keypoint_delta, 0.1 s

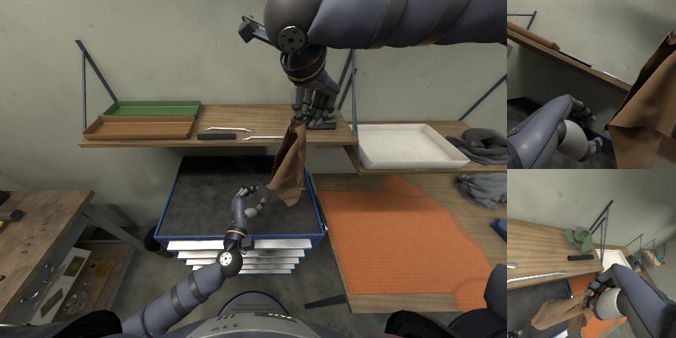R 112 225 351, 0 100 0, 71 0 70, 0, tips 16 45 122, 21 58 125, 4 53 125, -13 50 121, -27 52 109. L 19 498 317, 70 25 67, 56 40 -73, 29, tips 15 -26 124, 21 -70 126, 4 -70 125, -12 -71 121, -28 -73 109. Base. Head 0 49. Camera 1648, 0 75 66, 100 0 0

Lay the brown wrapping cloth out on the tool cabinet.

R500500500t502514494i499489496m501495498r500500500l500500500 L512501510501502498496498505t500502500i500500499m500500500r500500500l500500500 B500500500 E500500
